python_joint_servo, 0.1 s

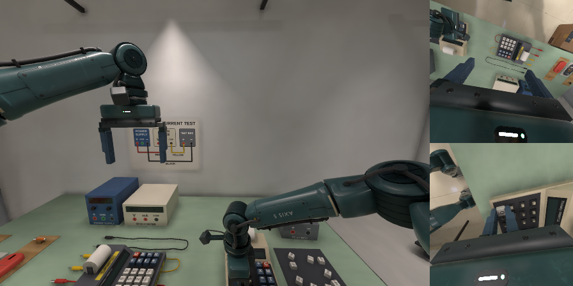R joints 108 20 -122 96 -74 64 -18, 459 -79 50, 0 0 -100, 100 -8 0, 17. L joints 127 24 -93 64 117 -115 45, 485 159 407, 0 0 -100, 0 100 0, 110. Torso joints 379. Base. Camera 122 -5 512, 98 -5 -20, -5 -100 0
right.servo_j([1.884, 0.354, -2.132, 1.674, -1.294, 1.115, -0.323])
right.gripper.move(0.017)
left.servo_j([2.217, 0.417, -1.621, 1.114, 2.035, -2.011, 0.789])
left.gripper.move(0.110)
torso.move(0.379)
base.move(0.000, 0.000, 0.000)

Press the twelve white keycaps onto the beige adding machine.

right.servo_j([1.878, 0.344, -2.153, 1.667, -1.295, 1.091, -0.323])
right.gripper.move(0.009)
left.servo_j([2.214, 0.418, -1.621, 1.115, 2.034, -2.008, 0.789])
torso.move(0.380)
